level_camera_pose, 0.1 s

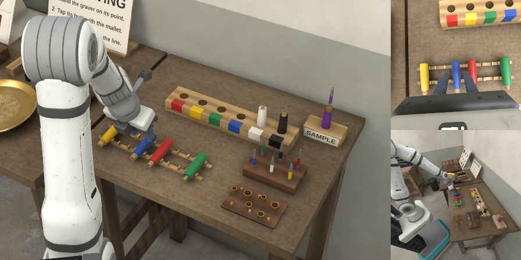R -135 977 1050, 19 92 35, 87 0 -49, 36. Base. Camera 1039, 0 68 74, 100 1 0
R466744512519592535587500451036 B500500500

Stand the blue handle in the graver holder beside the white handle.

R466748513519592534587500451036
